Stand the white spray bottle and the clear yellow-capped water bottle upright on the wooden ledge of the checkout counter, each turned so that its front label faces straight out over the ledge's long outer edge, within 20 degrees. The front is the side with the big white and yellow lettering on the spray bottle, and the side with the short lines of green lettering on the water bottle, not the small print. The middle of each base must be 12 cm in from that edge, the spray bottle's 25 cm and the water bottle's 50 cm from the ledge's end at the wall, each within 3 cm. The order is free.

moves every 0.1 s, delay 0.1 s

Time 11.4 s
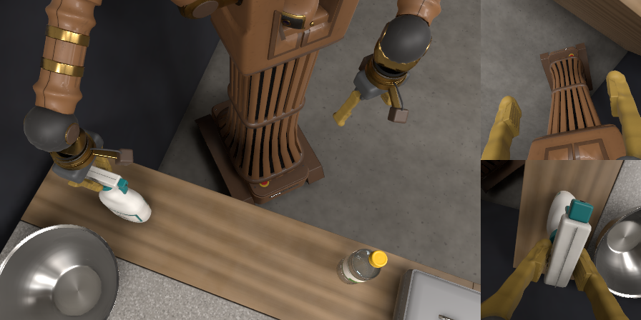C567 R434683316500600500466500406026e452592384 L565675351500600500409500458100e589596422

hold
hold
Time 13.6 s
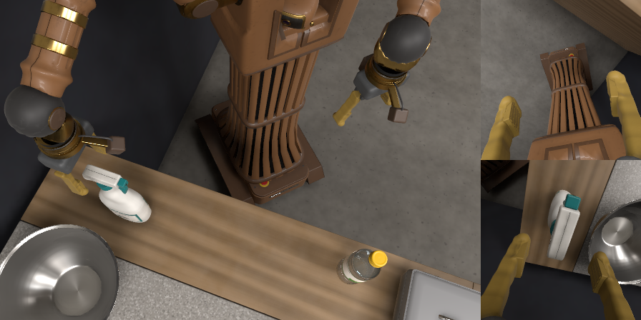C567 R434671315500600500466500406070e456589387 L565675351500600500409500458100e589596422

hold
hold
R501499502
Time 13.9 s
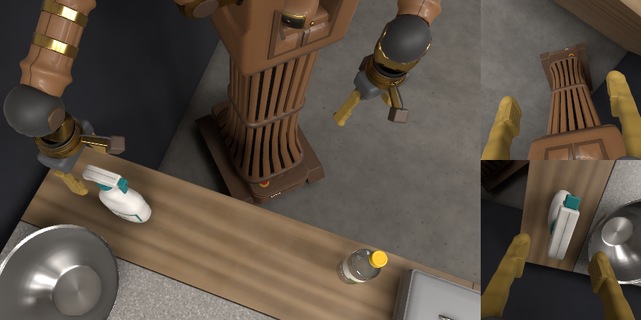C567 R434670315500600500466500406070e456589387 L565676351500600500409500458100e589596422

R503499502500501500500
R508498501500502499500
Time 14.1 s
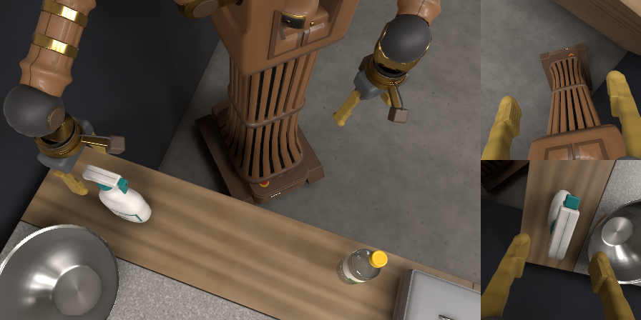C567 R434670315500600500466500406070e456589387 L565675351500600500409500458100e589596422

R512498500500503499500
R518497498499504499500
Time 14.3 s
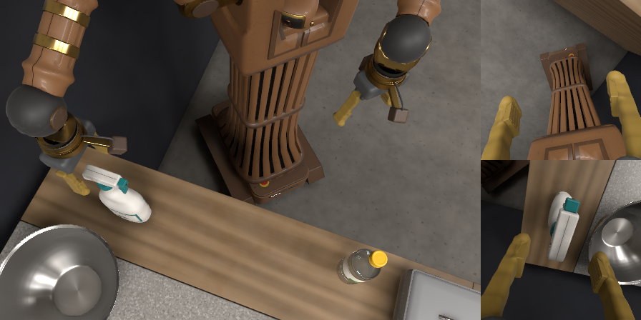C567 R435670315501600500465500406070e457589387 L565676351500600500409500458100e589596422

R524496497499505498500
R531496495499506498500
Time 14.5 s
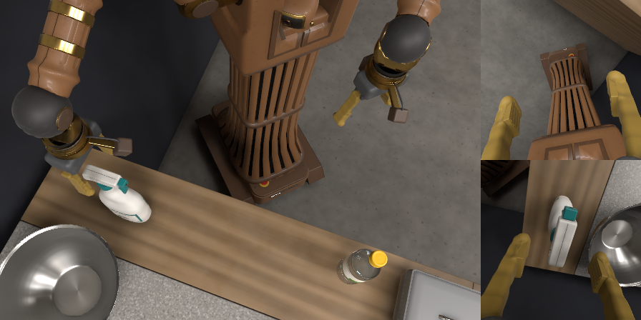C567 R438670315501600499463500407070e458589387 L565675351500600500409500458100e589596422

R537496493499507497500
R543495490498508497500
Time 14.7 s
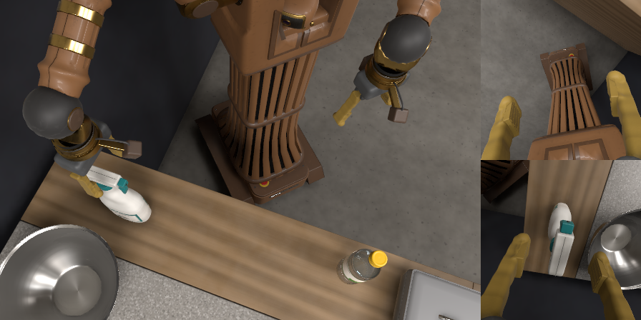C567 R443669313502600499460500408070e460588387 L565675351500600500409500458100e589596422

R548495488498509496500
R552495487498510495500
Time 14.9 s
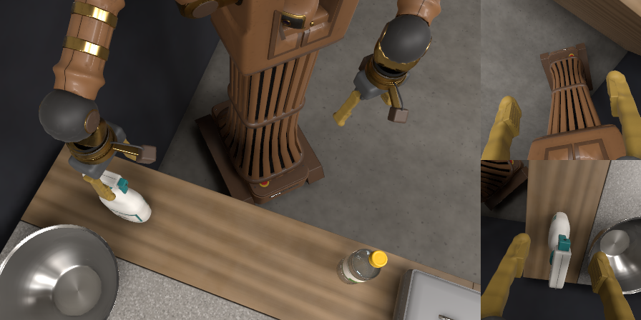C567 R450669311504600498456500410070e464588386 L565675351500600500409500458100e589596422

R554496488498510495500
R554496488497510495500e536510479
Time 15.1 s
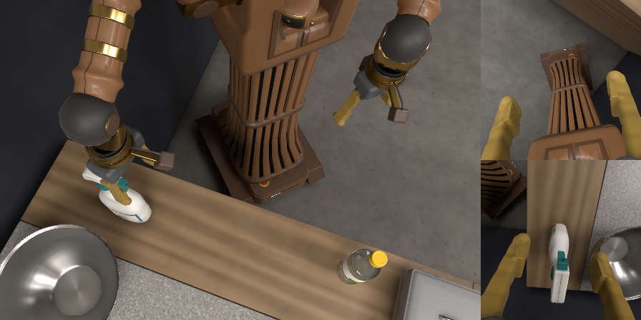C567 R458668309506600497451500413070e468588386 L565675351500600500409500458100e589596422

R554497489497510495500e537510480
R555497488497510495500e537512480
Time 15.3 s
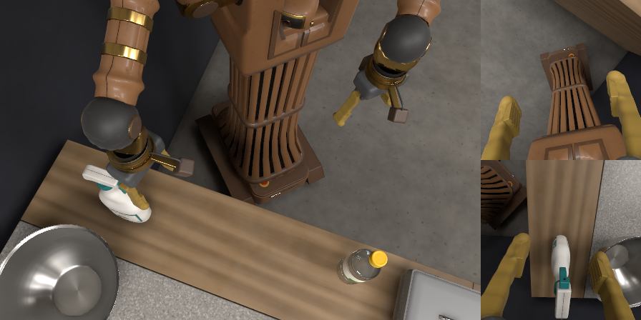C567 R467668307508600495446500416070e472588385 L565676351500600500409500458100e589596422

R557497488497511495500e536513479
R558497487496511496500e535515480
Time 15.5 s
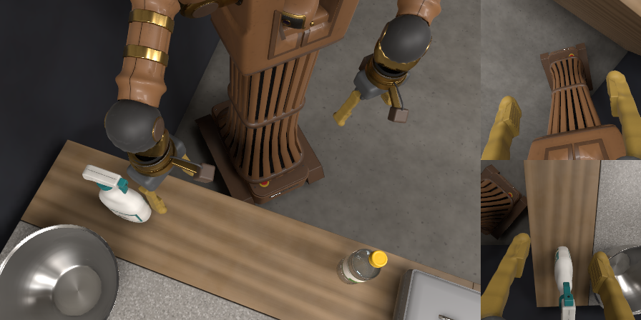C567 R476667304510599493441500419070e477588384 L565675351500600500409500458100e589596422

R559498487496510496500e536516479
R560499486496510496500e536518479
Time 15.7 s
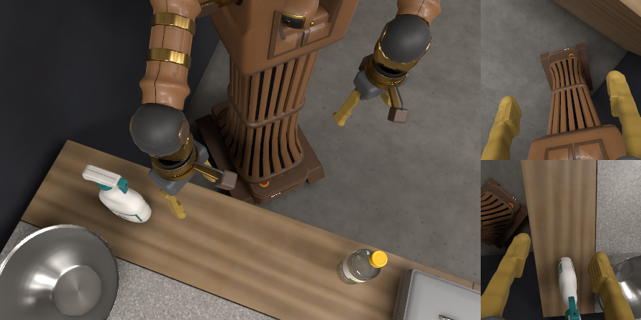C567 R485667302512599490436500423070e482588384 L565676351500600500409500458100e589596422

R560500486496510495500e537520478
R560502487496510495500
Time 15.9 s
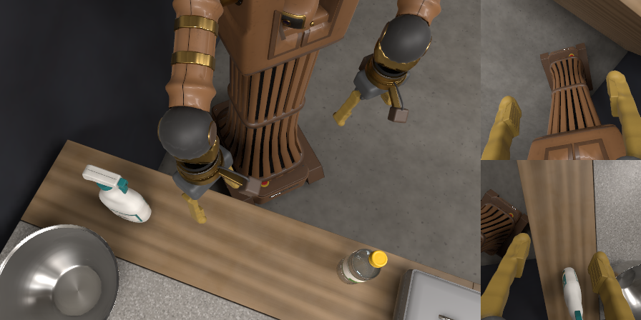C567 R495667299513598488432500426070e487589384 L565675351500600500409500458100e589596422

R559503488495510495500
R558504488495510495500
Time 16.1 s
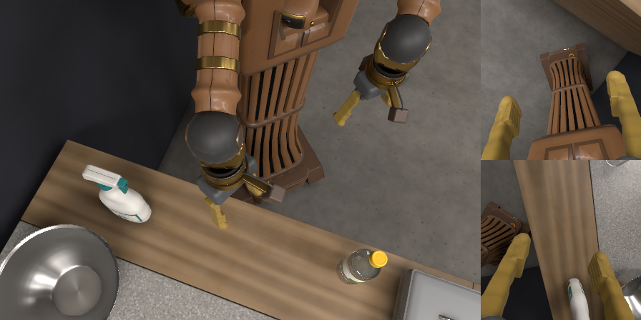C567 R504667297515598485428500430070e492591383 L565676351500600500409500458100e589596422

R557504488495510495500
R557505490495510495500
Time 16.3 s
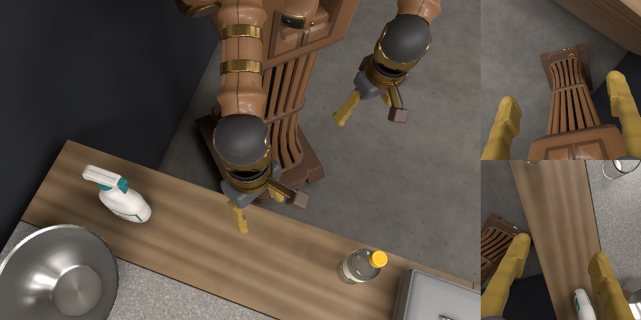C567 R514668294516597481425500434070e497592382 L565675351500600500409500458100e589596422

R558506492495509496500
R559507493495509496500
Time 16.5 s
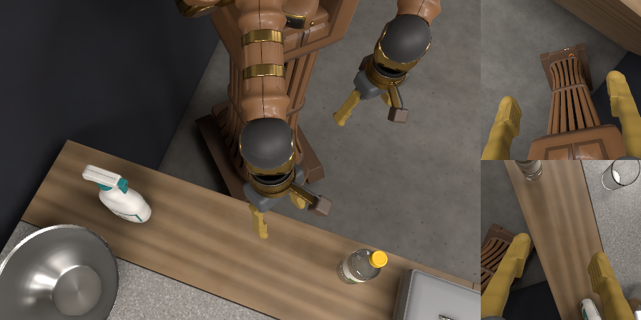C567 R523669292517596478421500439070e502594382 L565675351500600500409500458100e589596422

R558508492495509496500
R557509491495509496500
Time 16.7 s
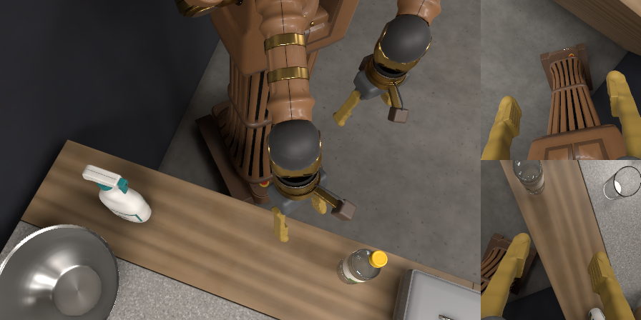C567 R532670290517595475418500443070e507597382 L565675351500600500409500458100e589596422

R555511491495508497500e527536475
R553511492495507497500e522536473
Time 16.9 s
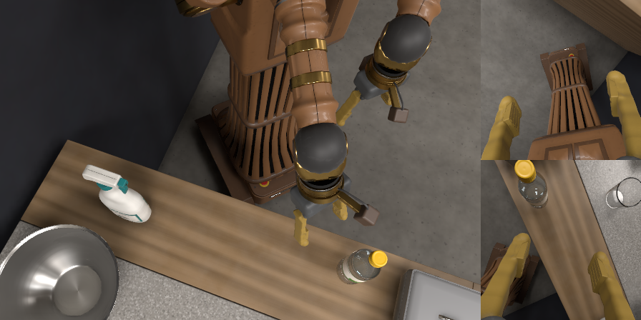C567 R541672288518594472415500447070e513600381 L565675351500600500409500458100e589596422

R549510493496507497500e518537471
R543510493496506497500e516539470
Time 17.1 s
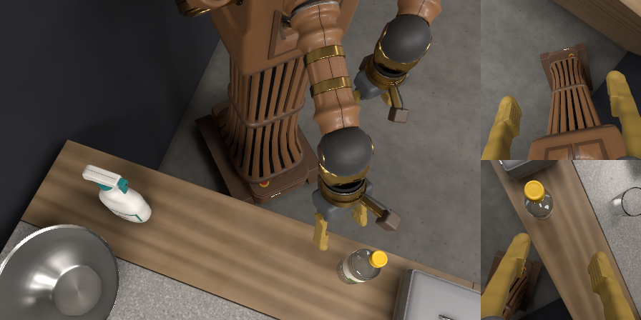C567 R550674287517593469413500450070e516603380 L565675351500600500409500458100e589596422

R538513493497505498500e516542470
R531516494e513543469
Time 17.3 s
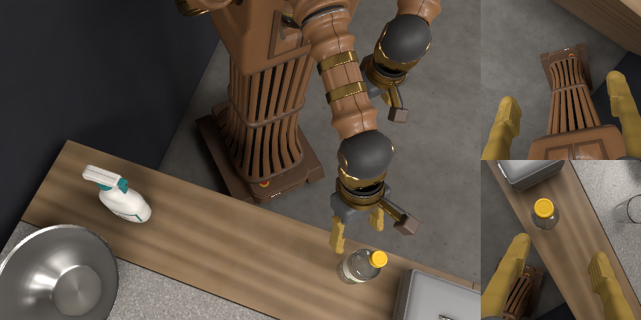C567 R557676285517593466411500454070e518606378 L565676351500600500409500458100e589596422

R526518495498503499500e511543468
R520517496e509541470
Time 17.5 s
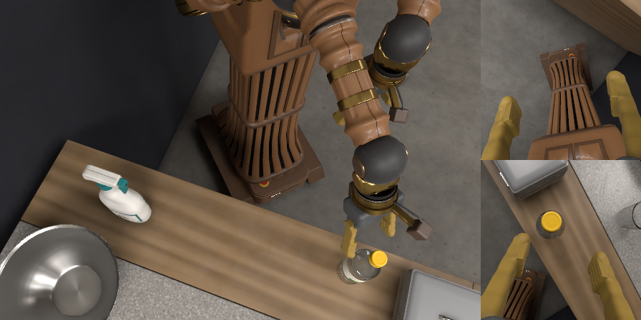C567 R562678283517592465411500455070e521610376 L565676351500600500409500458100e589596422

R515515497499502499500
R510510499499501499500
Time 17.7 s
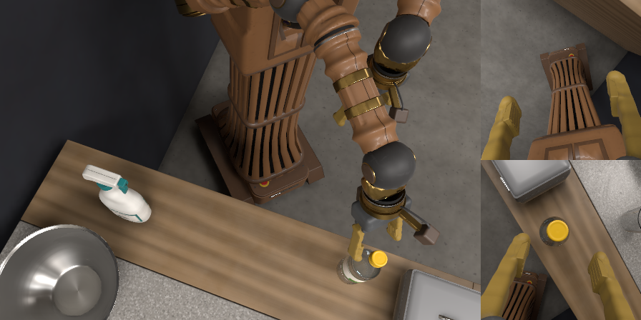C567 R566681282517592464410500457070e522613374 L565675351500600500409500458100e589596423

R506507501
hold
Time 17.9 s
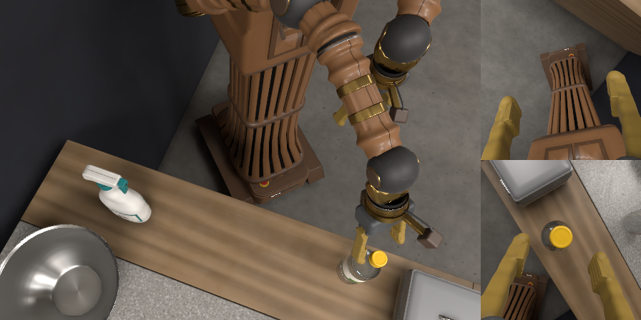C567 R568683281517592464410500457070e523615373 L565675351500600500409500458100e589596422

hold
R498500504
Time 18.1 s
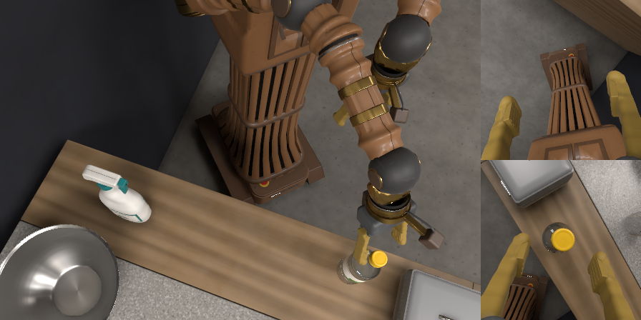C567 R568684281517592464410500457070e523616372 L565675351500600500409500458100e589596422

R498500504
hold
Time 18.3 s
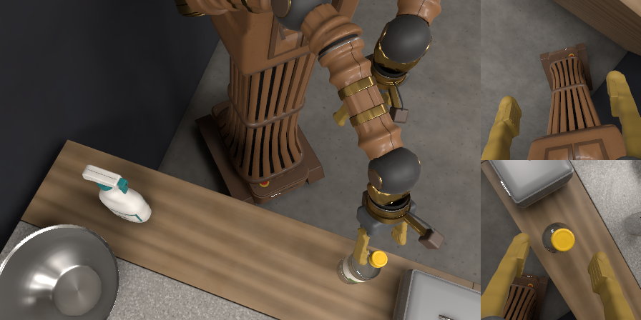C567 R568684281517592464410500457070e523616372 L565675351500600500409500458100e589596422

hold
R499501502
R499504501500500500494
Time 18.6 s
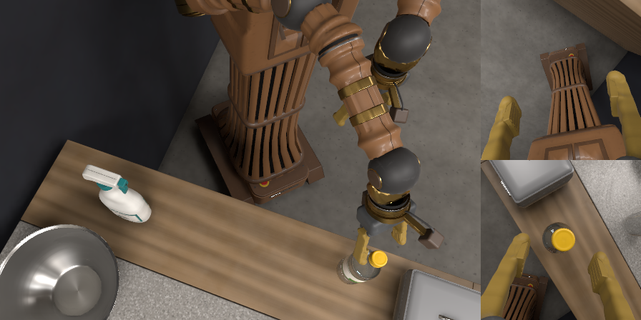C567 R568684281517592464410500457070e523616372 L565675351500600500409500458100e589596422

R500509498
R501512497500500499494
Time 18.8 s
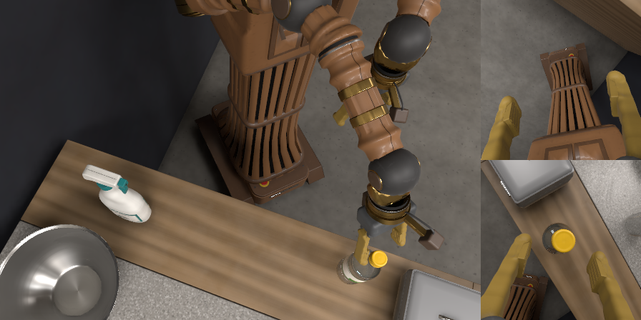C567 R569685281517592464410500457064e523616372 L565675351500600500409500458100e589596422

R500516496
R499518496500500500496
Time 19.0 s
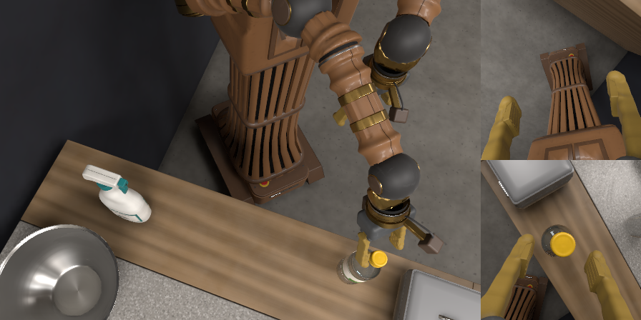C567 R569687280517592464410500457061e524618371 L565675351500600500409500458100e589596422

R498519497
R499518498
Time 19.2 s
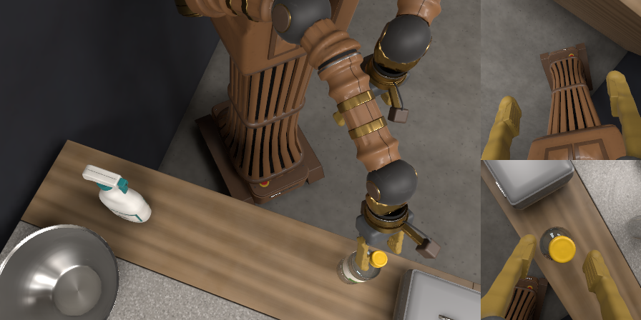C567 R569690278517592464410500457057e524620369 L565675351500600500409500458100e589596422

R499516500
R498512501
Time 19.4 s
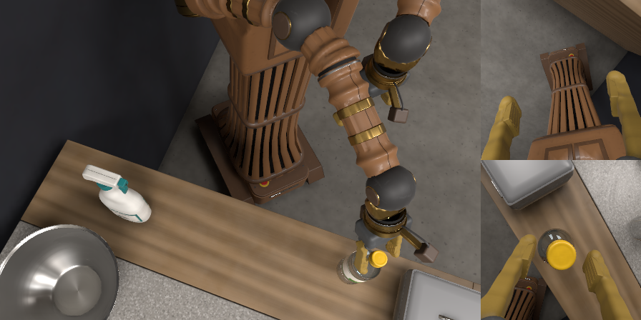C567 R570693277516592464410499457057e524623368 L565676351500600500409500458100e589596422

R497508503501501500500
R496504504501501500497
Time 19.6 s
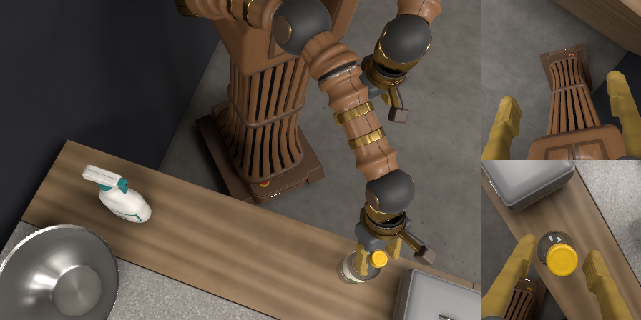C567 R570695277517592464410499457057e524624367 L565675351500600500409500458100e589596422

hold
hold
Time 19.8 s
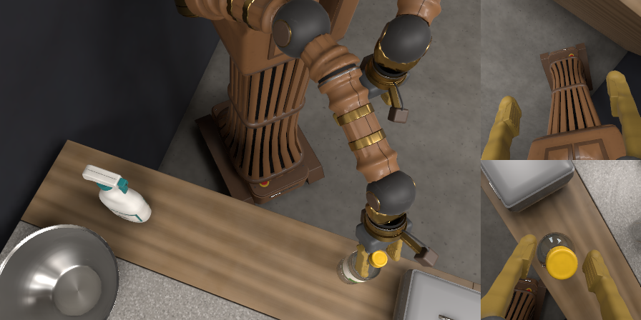C567 R570694276517592464409500458054e524625366 L565675351500600500409500458100e589596422

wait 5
R494504506
hold
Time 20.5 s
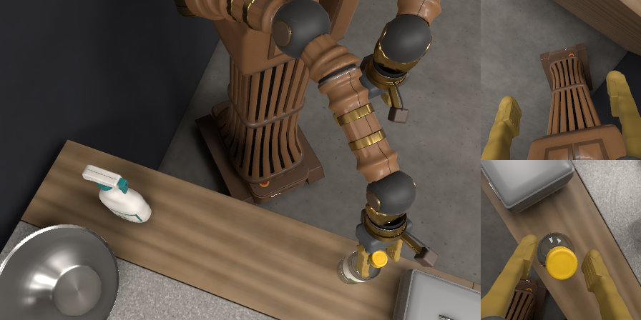C567 R570694276517592464409500458054e524625366 L565675351500600500409500458100e589596422

hold
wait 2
R494504507501500500460
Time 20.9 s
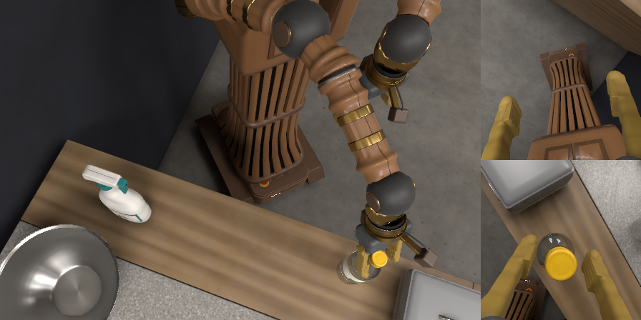C567 R570695276517592464409500458054e524626366 L565675351500600500409500458100e589596422

R494504507501500500460
R494504507501500500460
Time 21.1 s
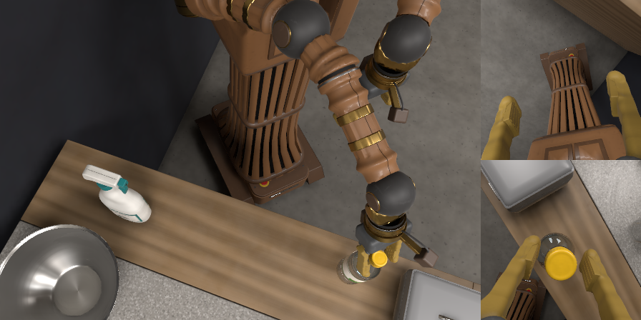C567 R570695276517592464409500458041e524626366 L565675351500600500409500458100e589596422

R495503507501500500469
hold
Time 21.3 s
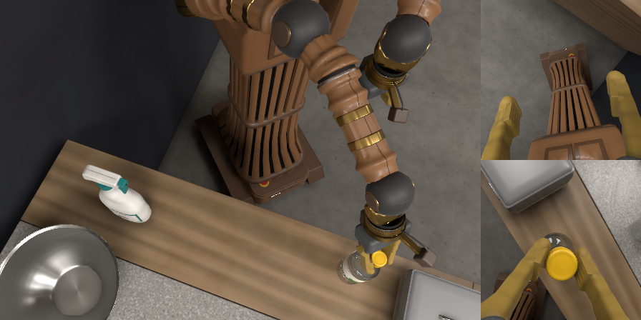C567 R570695276517592464410500457026e524625366 L565675351500600500409500458100e589596422

hold
hold
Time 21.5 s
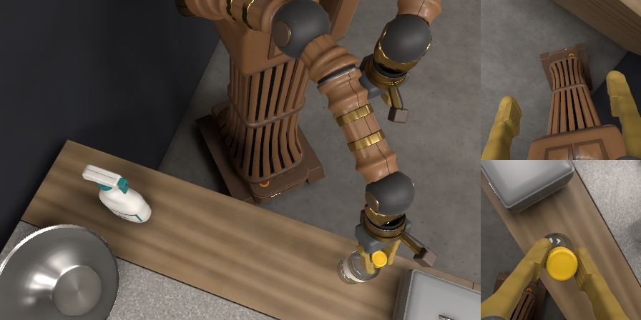C567 R570695276517592464410500457025e524625366 L565675351500600500409500458100e589596422

hold
hold
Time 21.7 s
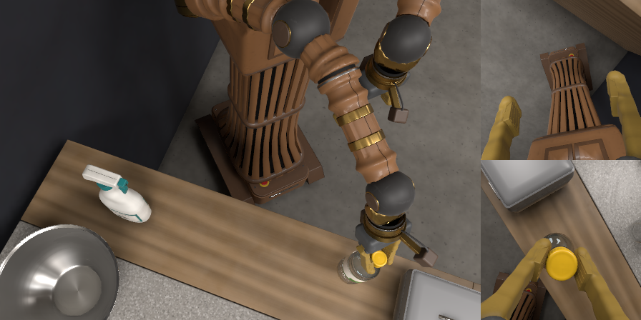C567 R570695276517592464410500457025e524625366 L565675351500600500409500458100e589596422

hold
R494502507
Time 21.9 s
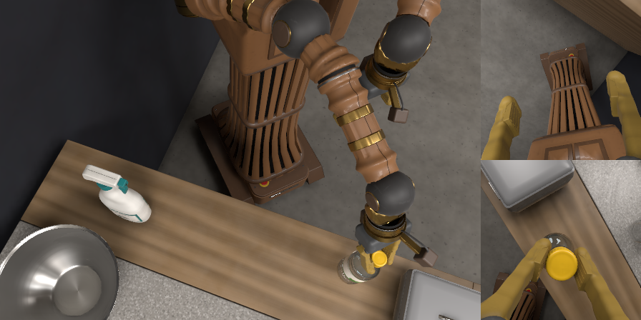C567 R570695276517592464410500457025e524625366 L565675351500600500409500458100e589596422

R494500508
R494499508
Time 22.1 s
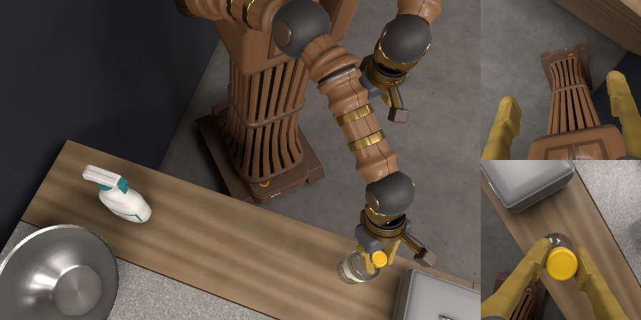C567 R570695276517592464410500457025e524625366 L565676351500600500409500458100e589596422

R494496508
R494493507
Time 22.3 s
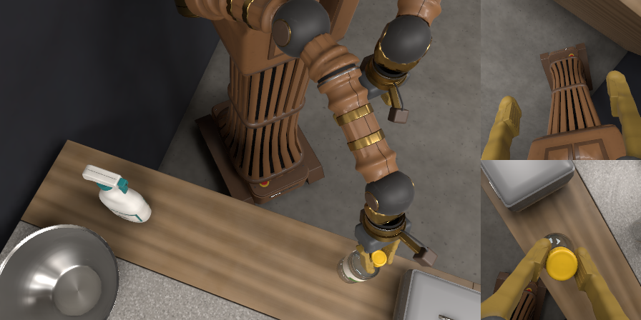C567 R570695276517592464410500457025e524625366 L565676350500600500409500458100e589596422

R494491506
R493491506
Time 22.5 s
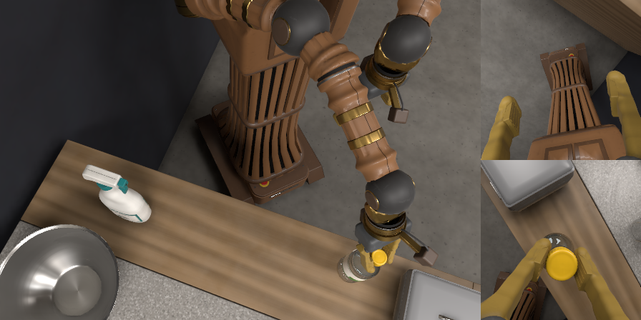C567 R570693276517592464410500457025e524624367 L565676350500600500409500458100e589596422

R493489506500499500500
R493489507500498500500
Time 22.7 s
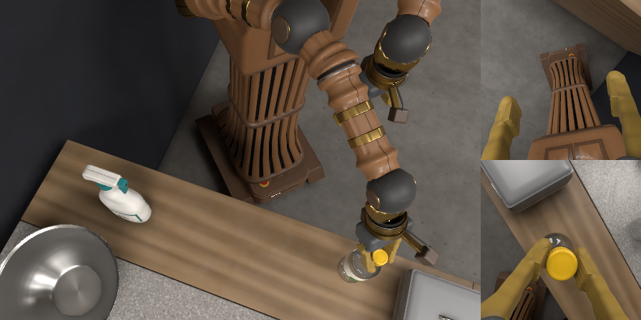C567 R570692276517592464410500457025e524624367 L565676350500600500409500458100e589596422

R493489507
R492491506501497500500
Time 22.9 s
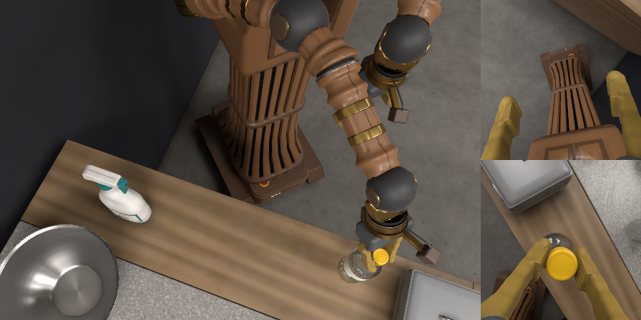C567 R569690276518592464410500456025e523623367 L565676350500600500409500458100e589596422

R491493506501496500500
R489494506500495500500
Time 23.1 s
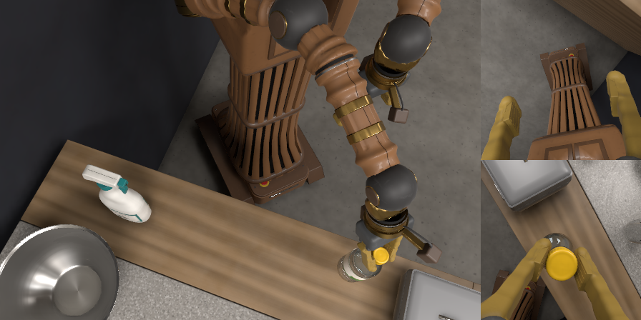C567 R569688276518592464411500455025e523622367 L565675351500600500409500458100e589596422

R488495507500493500500
R486495508500491500500
